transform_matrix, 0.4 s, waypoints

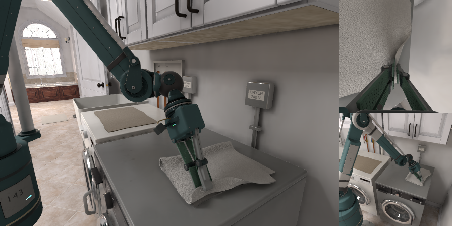R 857 -14 884, 40 -41 -82, 58 -58 57, 3. Camera 872 -458 1200, -23 94 -26, 97 24 -1
matrix: 0.712 0.576 0.401 0.857 0.702 -0.582 -0.409 -0.014 -0.002 0.573 -0.819 0.884; gripper: 0.003

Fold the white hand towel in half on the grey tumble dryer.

matrix: 0.712 0.577 0.400 0.853 0.702 -0.584 -0.407 -0.010 -0.001 0.571 -0.821 0.893; gripper: 0.002
